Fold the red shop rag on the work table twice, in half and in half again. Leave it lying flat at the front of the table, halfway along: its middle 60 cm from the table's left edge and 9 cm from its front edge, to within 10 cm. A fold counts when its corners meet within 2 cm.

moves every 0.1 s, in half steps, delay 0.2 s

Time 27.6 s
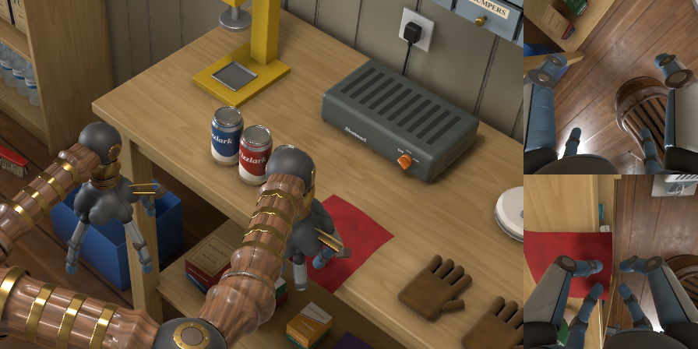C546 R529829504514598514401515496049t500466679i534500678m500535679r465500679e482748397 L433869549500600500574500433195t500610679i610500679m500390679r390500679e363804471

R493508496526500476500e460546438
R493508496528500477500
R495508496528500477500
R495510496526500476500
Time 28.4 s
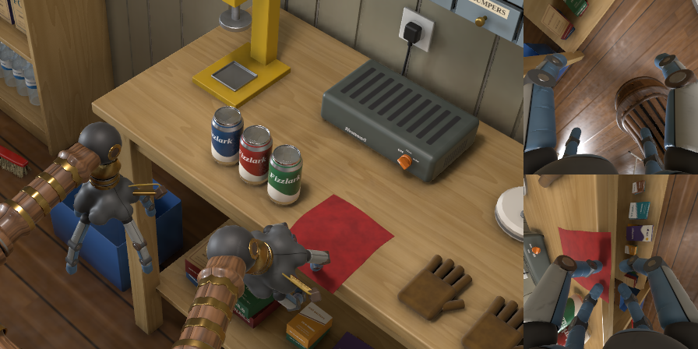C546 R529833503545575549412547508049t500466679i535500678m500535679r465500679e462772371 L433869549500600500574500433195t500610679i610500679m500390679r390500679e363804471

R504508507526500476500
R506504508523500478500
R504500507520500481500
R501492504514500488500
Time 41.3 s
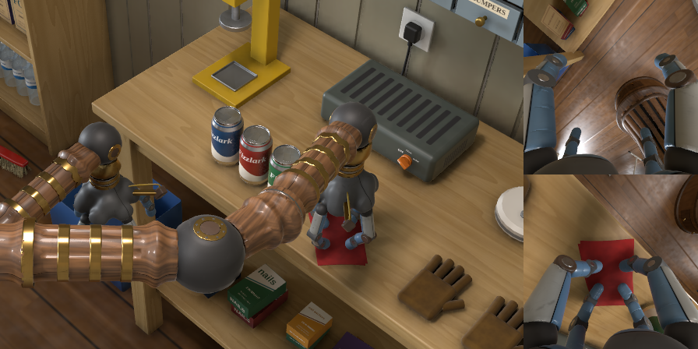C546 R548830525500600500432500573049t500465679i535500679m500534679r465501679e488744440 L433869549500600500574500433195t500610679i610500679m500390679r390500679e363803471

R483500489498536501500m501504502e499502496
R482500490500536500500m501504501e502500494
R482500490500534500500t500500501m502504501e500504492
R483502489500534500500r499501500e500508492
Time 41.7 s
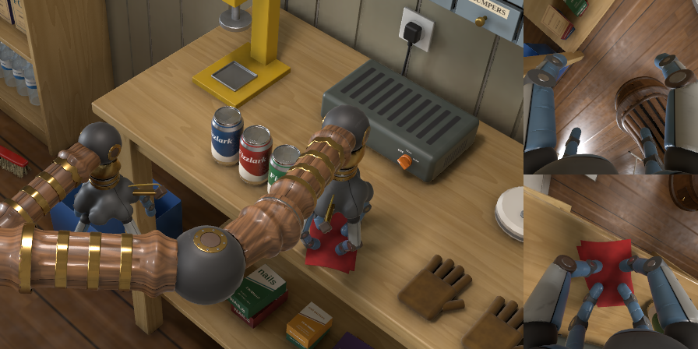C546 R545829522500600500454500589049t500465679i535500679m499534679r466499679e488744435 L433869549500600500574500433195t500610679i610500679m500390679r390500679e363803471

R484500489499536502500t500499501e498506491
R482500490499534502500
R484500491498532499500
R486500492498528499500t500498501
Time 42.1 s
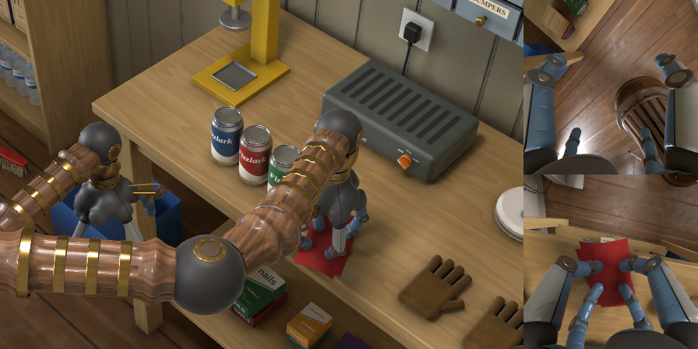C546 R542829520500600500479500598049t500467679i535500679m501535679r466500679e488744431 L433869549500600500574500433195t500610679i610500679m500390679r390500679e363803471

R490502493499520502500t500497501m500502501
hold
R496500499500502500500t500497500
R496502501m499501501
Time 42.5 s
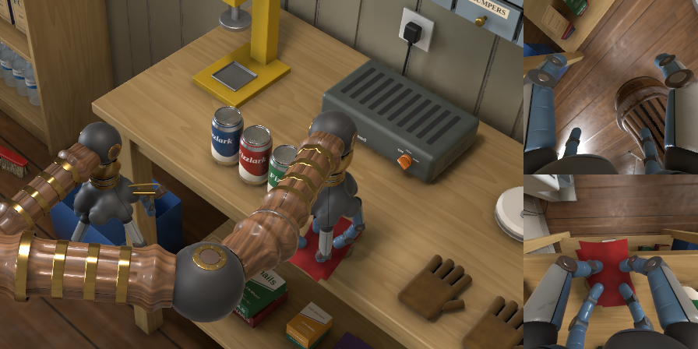C546 R540829519500600500500500600050t500466679i535500679m501536679r466500679e488745429 L433869549500600500574500433195t500610679i610500679m500390679r390500679e363803471

hold
hold
R496494499t500498501
R495488496
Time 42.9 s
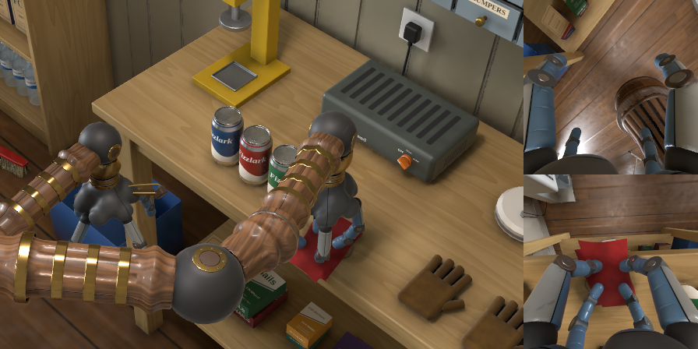C546 R540829519500600500501500600050t500465678i535500679m501535679r466500679e488745428 L433869549500600500574500433195t500610679i610500679m500390679r390500679e363803471

R491484489500488500500m499501500
R483482478500476500500t500501500m500499499e501488482
R477486466500472500500
R471492456500474500500
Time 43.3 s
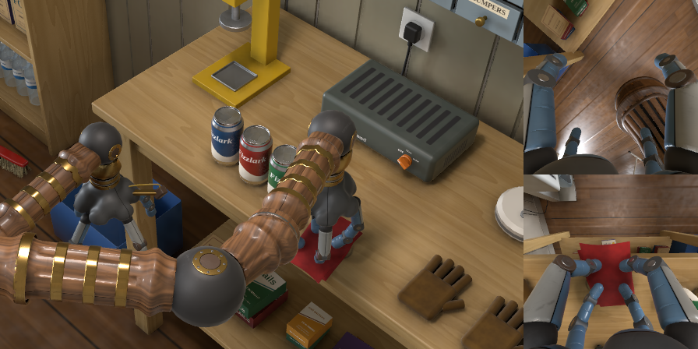C546 R539828517500600500494500600053t500463679i535500679m500536680r465500679e488744427 L433869549500600500574500433195t500610679i610500679m500390679r390500679e363803471

R467502449506486495500t500501500
R467508450513496491500
R474510461520500487500e477522408
R484510476525500485500e472528412
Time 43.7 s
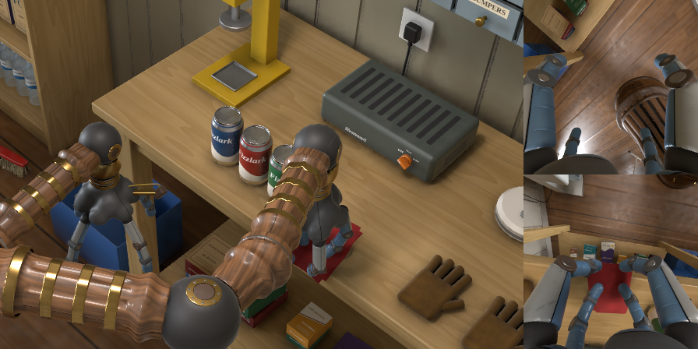C546 R533827507503600503480497598051t500465679i535500679m500535679r465500679e487743414 L433869549500600500574500433195t500610679i610500679m500390679r390500679e363803471

R489508486528500483500e466540417
R490508491530500482500e463546422
R492506493531500480500
R493506496531500480500
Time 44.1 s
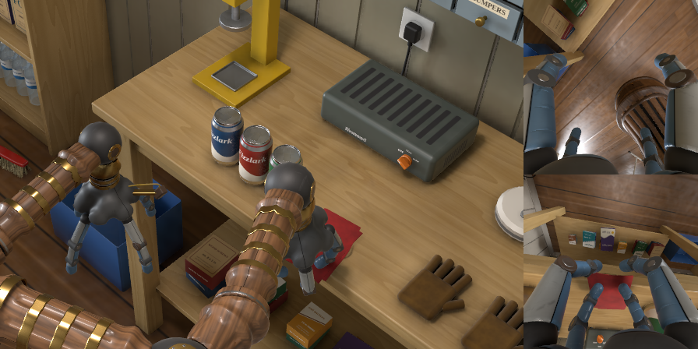C546 R530830503516596523478481596050t500465679i535500679m500535679r465500679e481749393 L433869549500600500574500433195t500610679i610500679m500390679r390500679e363803472

R495508496530500482500
R495510496530500482500
R495510496531500480500
R495508496531500480500
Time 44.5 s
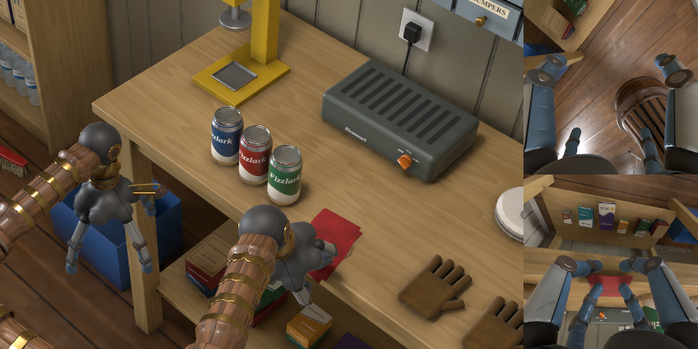C546 R530831503529585544474463589050t500465679i535500679m500535679r465500679e471761378 L433869549500600500574500433195t500610679i610500679m500390679r390500679e363803472

R498508499529500479500e437570465
R499510504529500479500
R500508506531500480500
R502508507531500480500
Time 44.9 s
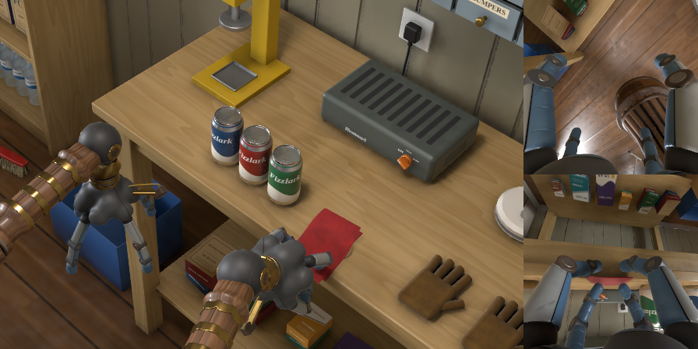C546 R530833503540568561467449579050t500465679i535500679m500535679r465500679e457776368 L433868549500600500574500433195t500610679i610500679m500390679r390500679e363803472

R503506509529500481500
R503502509524500484500
R501494504515500490500
R498486501
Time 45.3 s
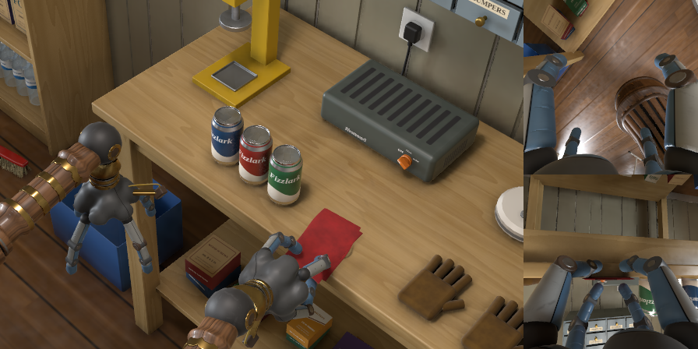C546 R532834506548547574459438567050t500465679i535500679m500535679r465500679e444792365 L433869549500600500574500433195t500610679i610500679m500390679r390500679e363803472

hold
R498494499
hold
hold
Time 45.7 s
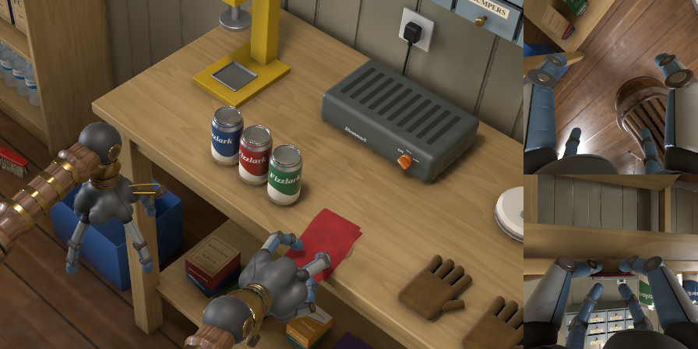C546 R532832506549543576457436564050t500465679i535500679m500535679r465500679e440795365 L433869549500600500574500433195t500610679i610500679m500390679r390500679e363803472

R496504499
R493510496498500499500
R491506489490500505500
R488498486482500511500
R489490488475500515500
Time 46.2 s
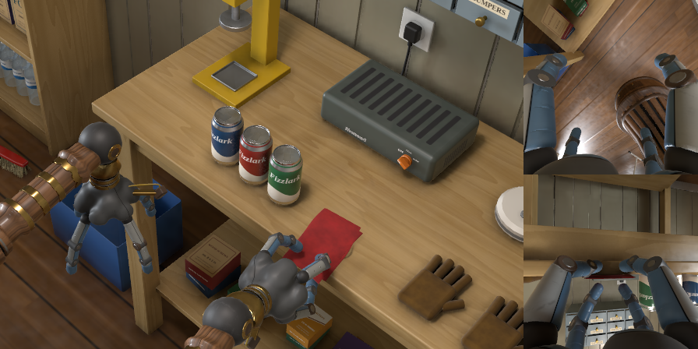C546 R532833505549543576457436564050t500465679i535500679m500535679r465500679e440795365 L433869549500600500574500433195t500610679i610500679m500390679r390500679e363803472

R492488491471500519500
R495486494469500520500
R496488499468500522500
R498486501468500522500
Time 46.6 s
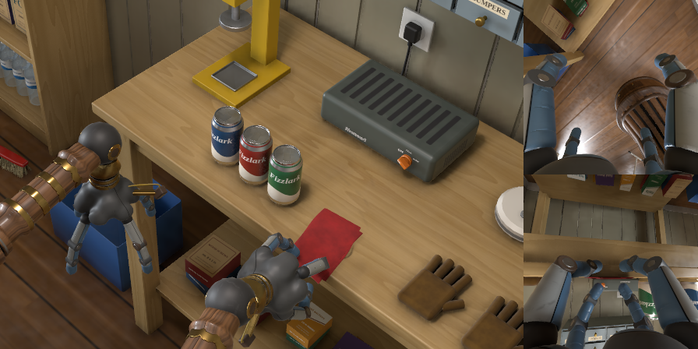C546 R530833502544560567464444574050t500465679i535500679m500535679r465500679e449785364 L433869549500600500574500433195t500610679i610500679m500390679r390500679e363803472

R499486504467500519500
R499484504467500519500
R501486504468500522500
R501486504468500522500
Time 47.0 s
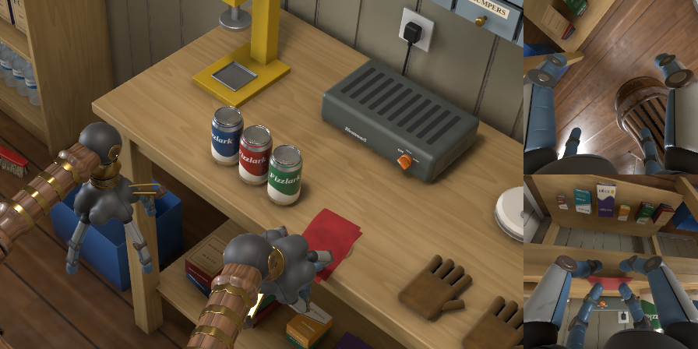C546 R530832502533580550472458586050t500465679i535500679m500535679r465500679e464767371 L433869549500600500574500433195t500610679i610500679m500390679r390500679e363803472

R500486506467500519500
R502486507467500519500
R505486510469500520500
R509486517469500520500e542458604
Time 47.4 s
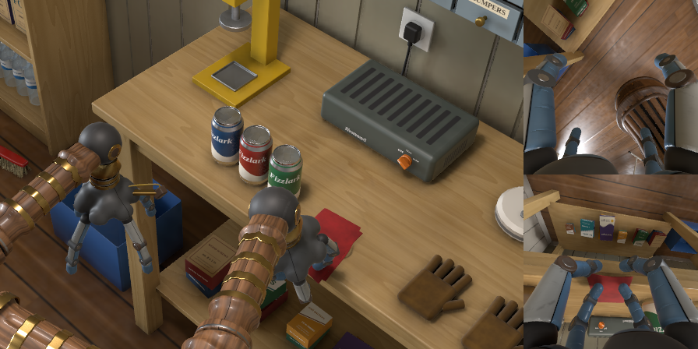C546 R530830502520594529477476594050t500465679i535500679m500535679r465500679e477753385 L433869549500600500574500433195t500610679i610500679m500390679r390500679e363803472

R515486527471500521500e537462613
R520486537477500514500
R526488545485500508500
R529492548493500504500
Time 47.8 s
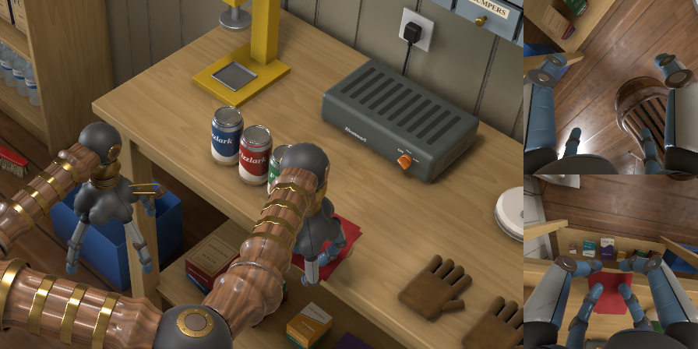C546 R532828505504600507480494598050t500465679i535500679m500535679r465500679e485743406 L433869549500600500574500433195t500610679i610500679m500390679r390500679e363803472

R531498549
R531506545e504504570
R524510538
R514512523
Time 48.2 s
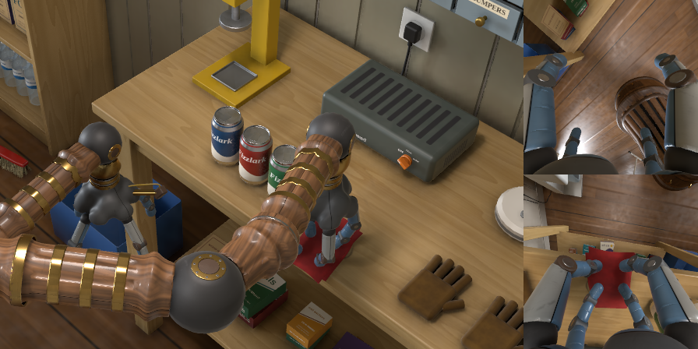C546 R538826515499600500480500598050t500465679i535500679m500535679r465500679e488742425 L433869549500600500574500433195t500610679i610500679m500390679r390500679e363803471

R502512507
R498508499501496498500
R498500501501494498500
R496500505501490498500
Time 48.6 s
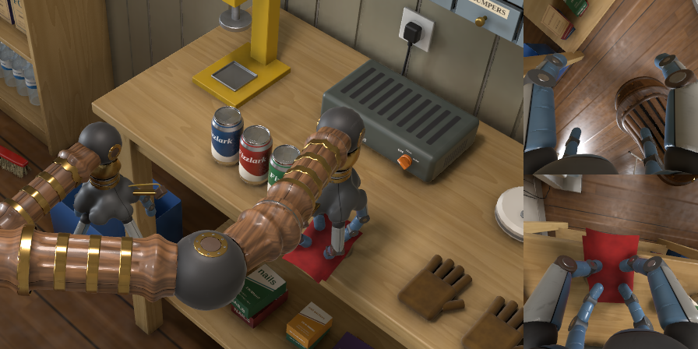C546 R542829521499600500480500598050t500465679i535500679m500535679r465500679e488743433 L433869549500600500574500433195t500610679i610500679m500390679r390500679e363803471

R497500510500486500500m500499500
R497500510500484500500
R497500510500484500500
R496500505500488500500r499501500
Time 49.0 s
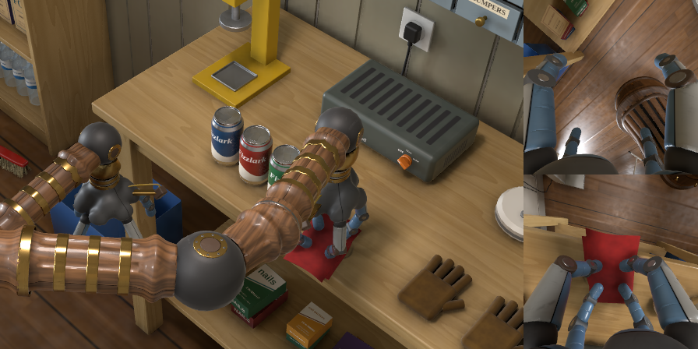C546 R543830522500600500472500596050t500465679i535500679m500535679r465499679e488744434 L433869549500600500574500433195t500610679i610500679m500390679r390500679e363803471

R497500503500492500500t500500499m500501500
Rr499502500
hold
Rm500501501
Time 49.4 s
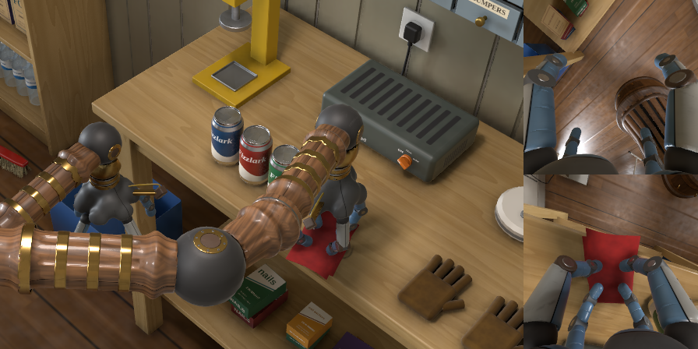C546 R543830523500600500463500593049t500465679i535500679m500534678r465499678e488744435 L433869549500600500574500433195t500610679i610500679m500390679r390500679e363803471

Rt500500501i499500500
Rm500501501r499501501
hold
R496502499m500502501
R497502497500506500500
R495502494500512500500
R494502492498520499500
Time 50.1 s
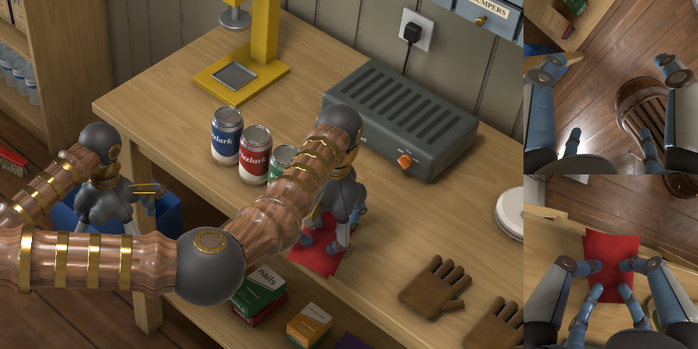C546 R542830523500600500464500593049t500466679i535500679m500534679r465500679e488744435 L433869549500600500574500433195t500610679i610500679m500390679r390500679e363803471

R495502488498528499500t500499500e500500500
R496502486500532500500e500500494
R496502486500530500500r499499501e498504491
R495502488500524500500t500499500i501500500
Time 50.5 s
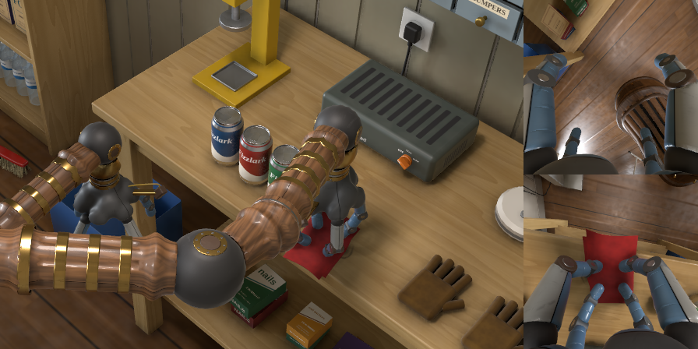C546 R542830522500600500480500598049t500466679i534500679m501535679r465501679e488744434 L433869549500600500574500433195t500610679i610500679m500390679r390500679e363803471

R496502493498518499500m498502501r499498501
R495502494498510499500i501500499m498502500
Rt500499500
Rr499498500
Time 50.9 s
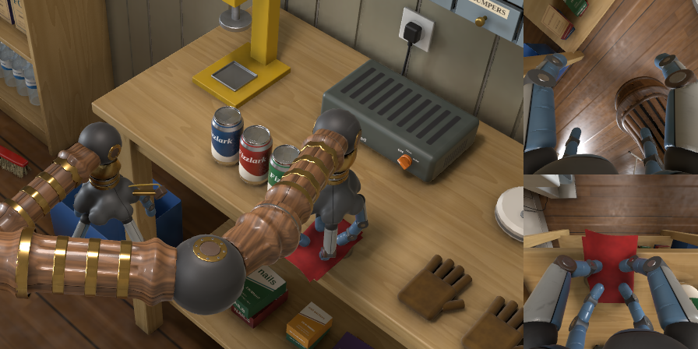C546 R542830520500600500496500600050t500465679i534500679m501535679r465501679e488744431 L433869549500600500574500433195t500610679i610500679m500390679r390500679e363803471

Ri500500501m499501500
hold
Rm499500501
R499500498m500500501
R499498498r499498500
hold
R498498499500498500500
R498498501500494500500
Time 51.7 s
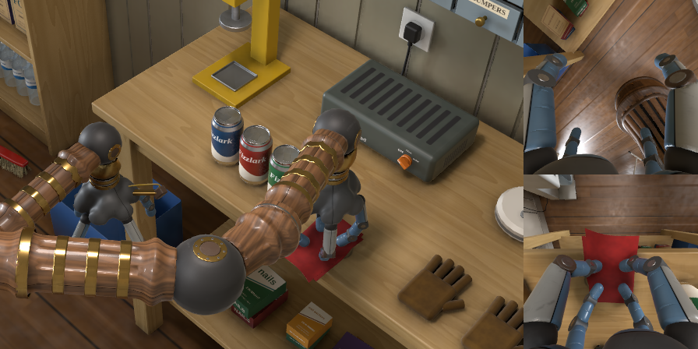C546 R542830520500600500496500600051t500465678i535500679m499535679r465500679e488743431 L433869549500600500574500433195t500610679i610500679m500390679r390500679e363803471

R498498506500488500500r500501500
R500496508500484500500
R499496510500484500500m501500500
R499496510500484500500
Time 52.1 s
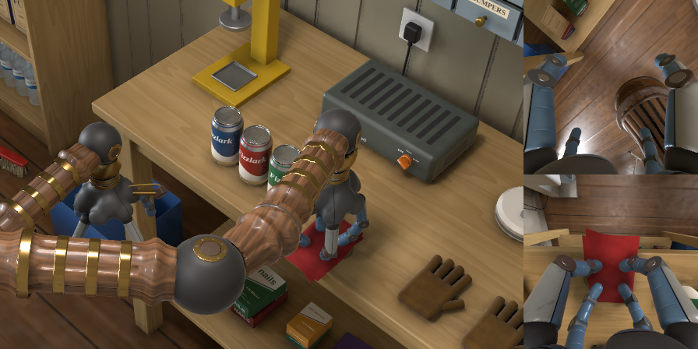C546 R542830520500600500491500600051t500465679i535500679m499535679r465499679e488744432 L433869549500600500574500433195t500610679i610500679m500390679r390500679e363803471

R498496508500488500500
R499496504500492500500
R498496501
R498496501501498498500
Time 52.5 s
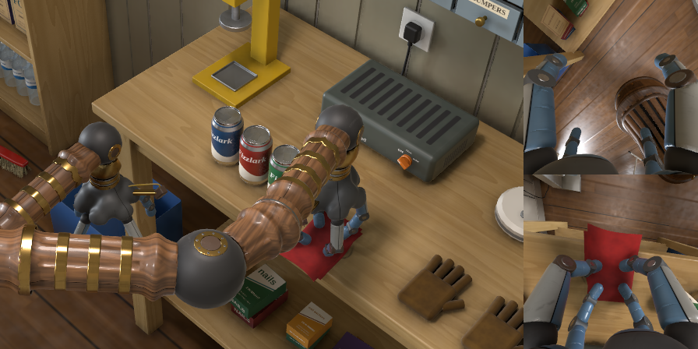C546 R542829523500600500480500598051t500465679i535500679m500535679r465500679e488744434 L433869549500600500574500433195t500610679i610500679m500390679r390500679e363803471

hold
hold
R496498499
R496500499
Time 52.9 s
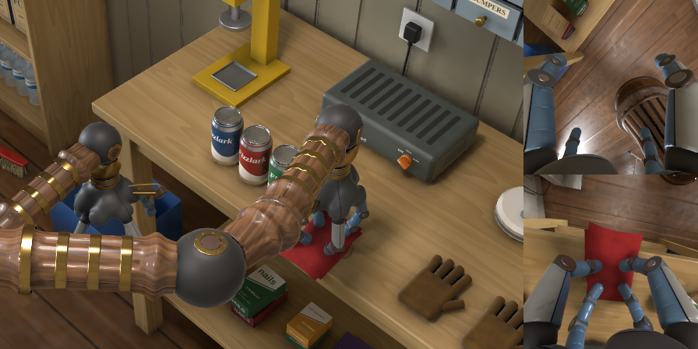C546 R542829523500600500478500597051t500465679i535500679m500535679r465500679e488744434 L433869549500600500574500433195t500610679i610500679m500390679r390500679e363803471

R498502499
hold
R498500499498494499500
R502500501498486499500
R505500504500478500500e499496516
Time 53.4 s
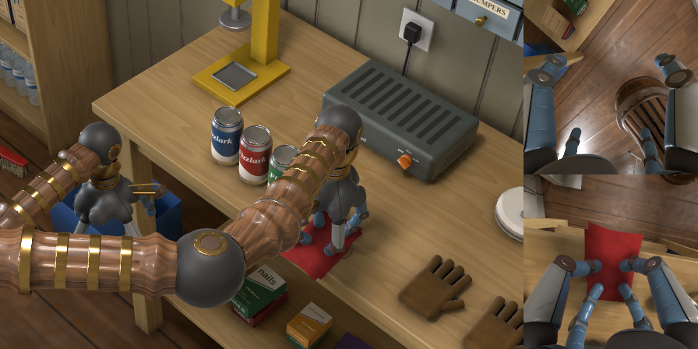C546 R542829523500600500478500598051t500465679i535500679m500535679r465500679e488744434 L433869549500600500574500433195t500610679i610500679m500390679r390500679e363803471

R505500506500472500500
R505500506500468500500m499500499r499501501
R507500506500468500500
R509500505500468500500
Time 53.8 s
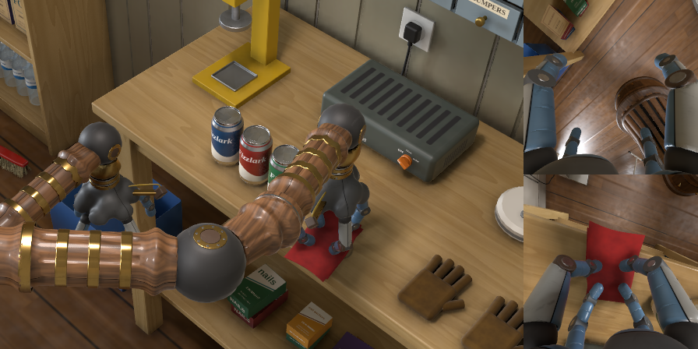C546 R544830524500600500463500593050t500465679i535500679m500535679r466499678e488743436 L433869549500600500574500433195t500610679i610500679m500390679r390500679e363803471

R507500504500468500500r498502501
R507500504500468500500i500500499
R507500506500466500500m501500501r497502502
R507500506500468500500r496501502e498498527
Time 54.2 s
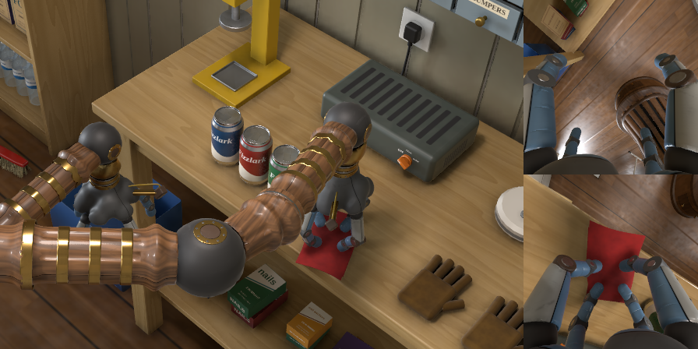C546 R546830525500600500441500581050t500465679i535500679m499535678r467500678e488744439 L433869549500600500574500433195t500610679i610500679m500390679r390500679e363803471

R505500506501470498500
R503500505499476498500t500501500i500500501r495501502
R501500502498482499500r495501502
Rr494501502
